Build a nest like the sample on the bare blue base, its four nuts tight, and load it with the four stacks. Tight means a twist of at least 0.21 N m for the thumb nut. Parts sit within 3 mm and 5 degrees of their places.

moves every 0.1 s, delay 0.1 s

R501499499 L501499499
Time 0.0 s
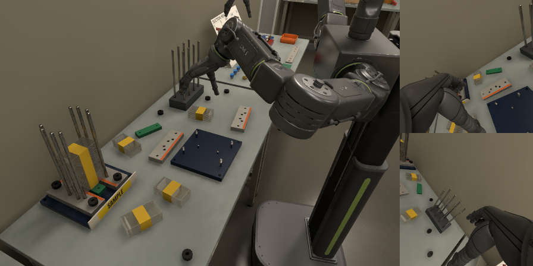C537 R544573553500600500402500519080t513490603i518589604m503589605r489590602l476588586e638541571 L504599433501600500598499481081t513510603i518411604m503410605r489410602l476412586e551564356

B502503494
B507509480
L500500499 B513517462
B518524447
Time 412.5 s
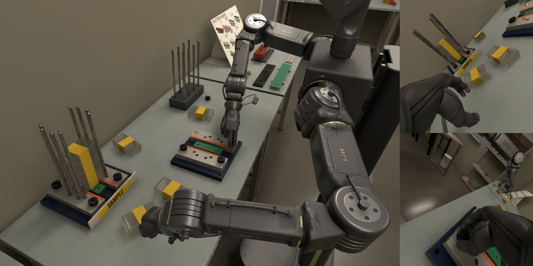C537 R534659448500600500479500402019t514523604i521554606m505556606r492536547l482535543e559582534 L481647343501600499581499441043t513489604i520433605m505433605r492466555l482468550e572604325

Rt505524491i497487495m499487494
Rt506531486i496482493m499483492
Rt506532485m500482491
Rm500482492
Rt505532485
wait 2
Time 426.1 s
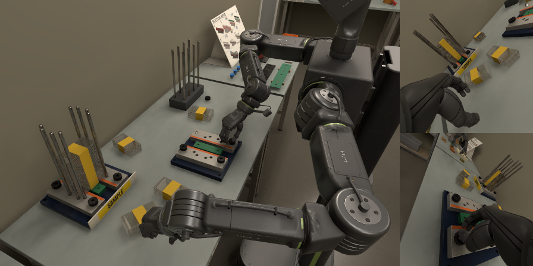C537 R534657448499600500411499454014t520537598i520563605m505565605r492534553l482534547e558597534 L482647343500600499581499441043t513489604i520433605m505433605r492466555l482468550e572604325

Rt486457501r500500502l500500501
Rt488461499i500499500r500500501l500500501
Rt489464498l500500501
Rt501502501l501499502
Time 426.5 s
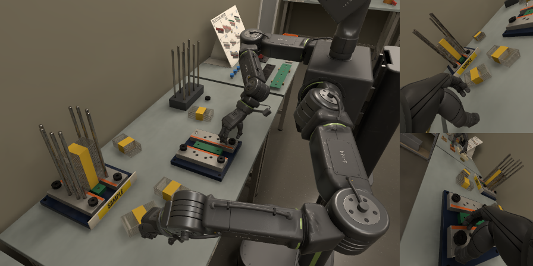C537 R534658448501600501411501454053t508500603i520566605m505566605r492534555l482534548e558597533 L481647343501600499581499441043t513489604i520433605m505433605r492466555l482468550e572604325

Rt507519504
Rt508521504
Rt505514501
hold
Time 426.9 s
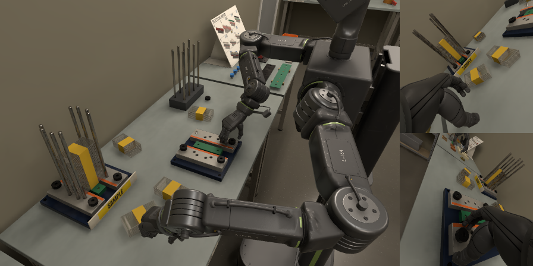C537 R534659448500600501411501454046t511506605i520566605m505566605r492534556l482533550e558597533 L481647343501600499581499441043t513489604i520433605m505433605r492466555l482468550e572604325

hold
hold
hold
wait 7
R502499501500491500500
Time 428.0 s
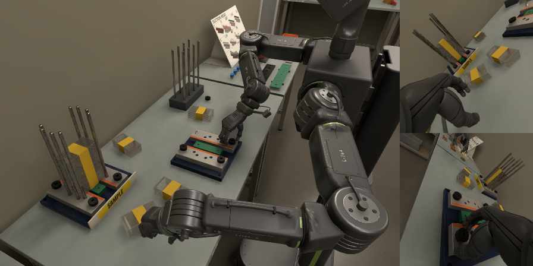C537 R534658448500600501411501453040t513513604i520566605m505566605r492534556l482533550e558597533 L481647343501600499581499441043t513489604i520433605m505433605r492466555l482468550e572604325

R502500501500481500500
R502500501500467500500e506481510
R502500501500457500500
R501499500499458500500
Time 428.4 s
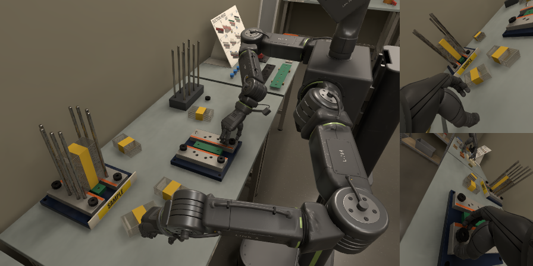C537 R534659448500600502426501433040t513513604i520566605m505566605r492534556l482533550e560592536 L481647343501600499581499441043t513489604i520433605m505433605r492466555l482468550e572603325

R500499500499465500500
R500498500499476500500
R501498501499483500500e500489497
hold
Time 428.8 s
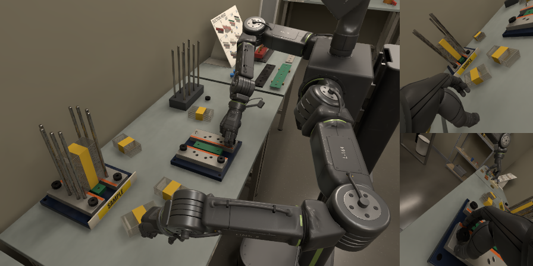C537 R534659448500600501456501410040t513513604i520566605m505566605r492534556l482533550e560585536 L481647343501600499581499441043t513489604i520433605m505433605r492466555l482468550e572602325

hold
R501499500500499500500
R501500500
hold
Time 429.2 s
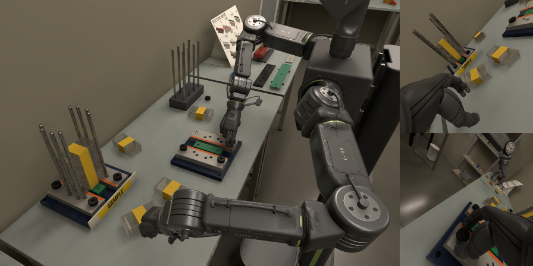C537 R534658448500600501463500407040t513513604i520566605m505566605r492534556l482533550e560584536 L481647343501600499581499441043t513489604i520433605m505433605r492466555l482468550e572603325

hold
hold
Rt500501500i500497500m500497500
Rt500504500i500495500m500495500
Ri500495500m500495500
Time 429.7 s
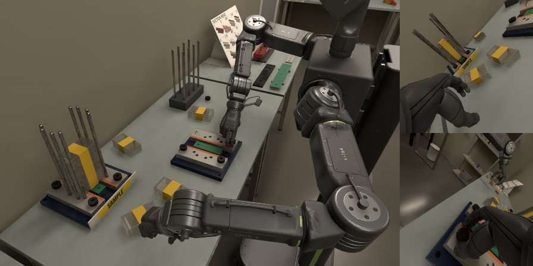C537 R534659448500600501463501407039t513513604i520565605m505565605r492534556l482533550e560584536 L481647343501600499581499441043t513489604i520433605m505433605r492466555l482468550e572603325

Rt500504500i500495500m500495500
Rt500504500i500495500m500495500
Rt500504500i500495500m500495500
Rt500504500i500499500m500495500
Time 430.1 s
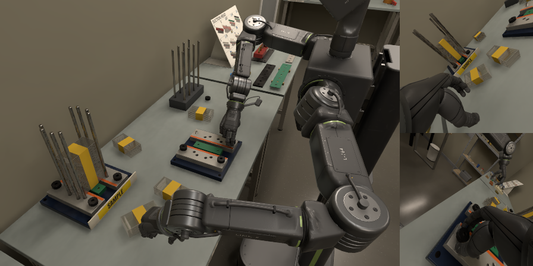C537 R534659448500600501463501407028t513518604i520559605m505559605r492534556l482533550e560584536 L481647343501600499581499441043t513489604i520433605m505433605r492466555l482468550e572603325

Rt500504500m500500499
Rt500505500m500501500
Rt500506499i499495499m500496499
Rt502518494i498488497m499488496r500500498l500500498
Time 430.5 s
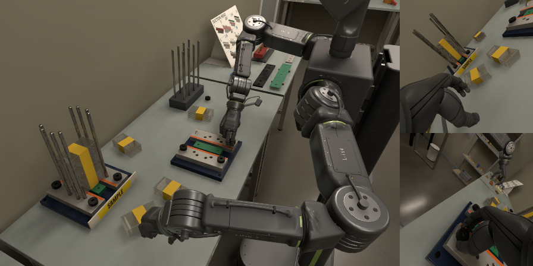C537 R534659448500600501463501407024t513521605i520558606m505558605r492534556l482533550e560584536 L481647343501600499581499441043t513489604i520433605m505433605r492466555l482468550e572603325

Rt503529487i498482494m499482492
Rt504532485i498481493m499481491r500500497
Ri498481493l501500498
Rm500482492r500500498
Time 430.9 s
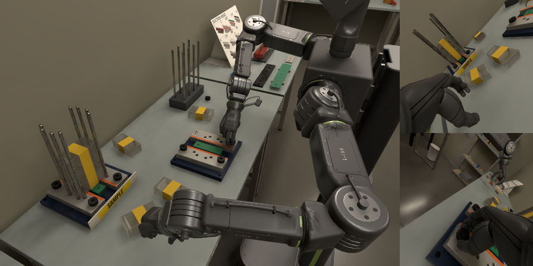C537 R534659448500600501464501407019t512524604i521556605m504555605r492534553l482533548e560584536 L481647343501600499581499441043t513489604i520433605m505433605r492466555l482468550e572603325

Rr500500498l501500498
Rt505529487i496484494m500483493r500500498l500500498
Rt504522492i496487496m499486495r500500498l500500498
Rr500500498l500500498
Rt504524490i497486495m500486494r500500498
R502499501500501500500t504528488i497483494m500484493r500501498l500501499
R502499501500507500500t505531486i497482494m500483492l500501499
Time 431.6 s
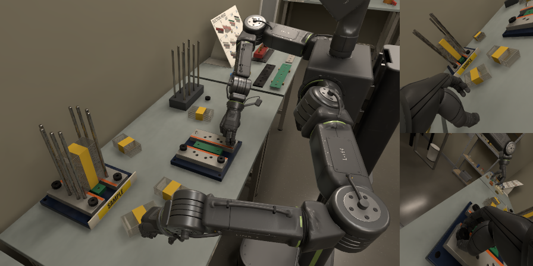C537 R534659448500600501464501407020t512523604i520556605m505555605r492533549l483533544e560584536 L481647343501600499581499441043t513489604i520433605m505433605r492466555l482468550e572603325

R502500501500513500500t504528488i497483494m499484493
R502499501500518500500t505531486i497482494m499483492r500501499l500501499
R501499501500520501500t506532485i497482493m499482491
R501499501500521501500t508532485
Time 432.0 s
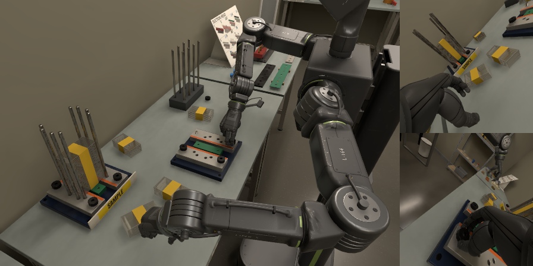C537 R534659448500600501453501412019t510524604i520556605m505556605r492534548l482534543e560587537 L481647343501600499581499441043t513489604i520433605m505433605r492466555l482468550e572603325

R501499501500521501500m498481491r499501499l500501500
R500499501500521500500t511532485
R500499501500521500500
R500499501500521500500
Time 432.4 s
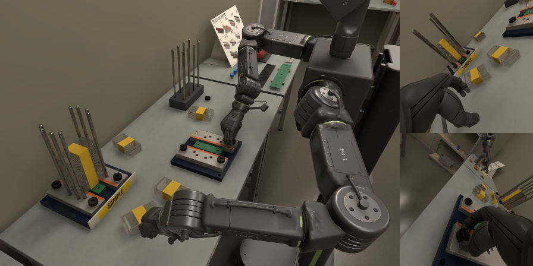C537 R534659448500600501433501426018t507524603i520555605m505555605r491535547l482535543e560593537 L481647343501600499581499441043t513489604i520433605m505433605r492466555l482468550e572603325

R501499501500521501500t514532485m500483492r500501500e495509491
R501499501500522501500
R502499500500520500500t516532485i497482494m500485493
R503498499500514500500
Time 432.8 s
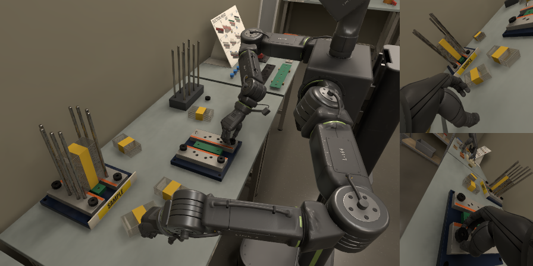C537 R533659449500600501417500444015t506525603i520555605m505551604r491536547l482535543e559597535 L481647343501600499581499441043t513489604i520433605m505433605r492466555l482468550e572603325

Rt516531485i498481493
hold
Rt517530485i498480492m499488494
hold
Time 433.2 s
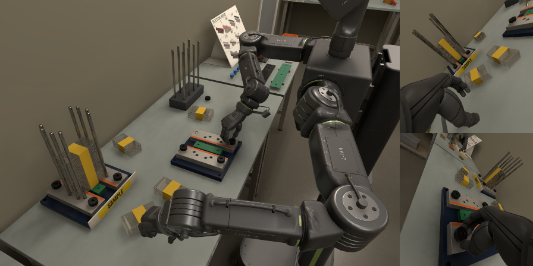C537 R533659449500600501411500455014t507526603i521555605m505550604r491536547l482535543e558598534 L481647344501600499581499441043t513489604i520433605m505433605r492466555l482468550e572604325

Rt517531484i495479491
Rt517531484m500492495
hold
Rt517531484i494478491m500494497
Rt512524490i495482493m500496498
Rt505509498i498494499m500499500
Rt500499500i501500500m500501500
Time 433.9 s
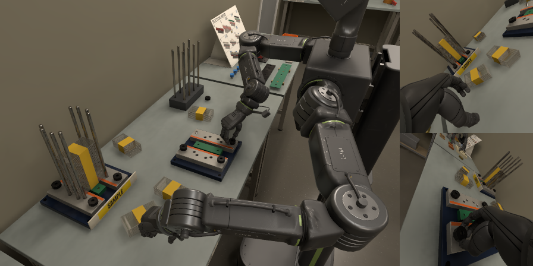C537 R533659449500600501410500455012t508526603i522556605m504547603r491536547l482535543e558598533 L481647343501600499581499441043t513489604i520433605m505433605r492466555l482468550e573604325

Ri501501500m500501500
Rt501499500i501502500m500502500
Rt502499500i500502500m500502500
Rt503495500i500505499m501507500r500499501l500499501
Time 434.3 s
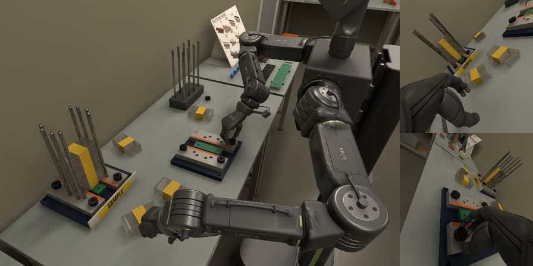C537 R533659449500600501410500456017t507523603i523558606m503549603r491536547l482535543e558598533 L481647343501600499581499441043t513489604i520433605m505433605r492466555l482468550e573604325

Rt505488500i498509499m501516501r500500503l500500502
Rt505486501i498508500m501519501r500499504l500499503
Rt503492501i498505500m502514501l501498505
Rt501498501m501504501r500498504
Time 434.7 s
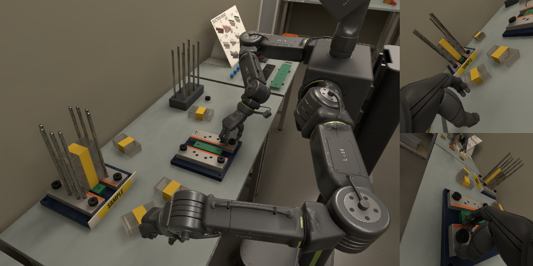C537 R534658448500600501411500455042t512511604i522566605m504567605r491535550l482535546e558598533 L481647343501600499581499441043t513489604i520433605m505433605r492466555l482468550e573604325

Rt500502500i499500500m501498501r500499504l500500502
Rr500499503l500500502
hold
Rr500500501
hold
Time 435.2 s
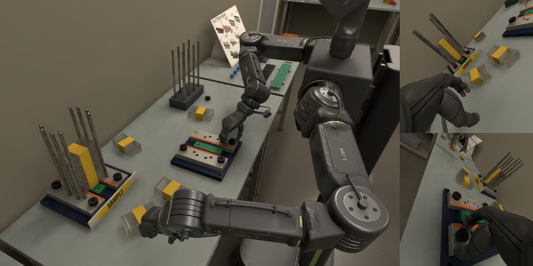C537 R534658448500600501411500455042t512512604i520567605m506567606r492534555l482533550e558598533 L481647343501600499581499441043t513489604i520433605m505433605r492466555l482468550e572604325

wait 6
R502500500500493500500
R502500500500485500500
R501500501500473500500
R501500501500464500500e506477510
